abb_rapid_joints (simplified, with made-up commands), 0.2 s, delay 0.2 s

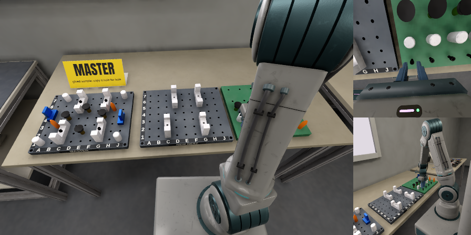R joints -13 15 -43 135 18 35 -47, 364 -151 67, 1 0 -100, 5 -100 0, 24. Torso joints 493. Base. Head -1 54. Camera -3 149 645, 58 -1 -81, -1 -100 0
MoveAbsJ [-12.9,14.8,-43.2,134.8,17.7,35.3,-46.6], v10, fine, tool0;
g_MoveTo 23.6;
Set_torso [493.4];
Set_base [0.0,0.0,0.0];
Set_head [-0.8,54.5];

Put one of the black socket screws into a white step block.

MoveAbsJ [-10.2,17.6,-40.8,135.7,21.9,32.2,-50.6], v60, fine, tool0;
Set_head [-1.0,54.4];
